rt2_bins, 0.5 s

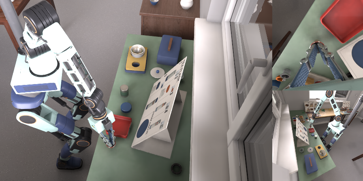R 335 -375 53, 16 -21 -96, 78 63 0, 17. Base. Camera 400 -955 1152, 6 62 -78, 99 -10 0

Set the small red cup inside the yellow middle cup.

0 143 175 179 127 128 162 224 128 128 128
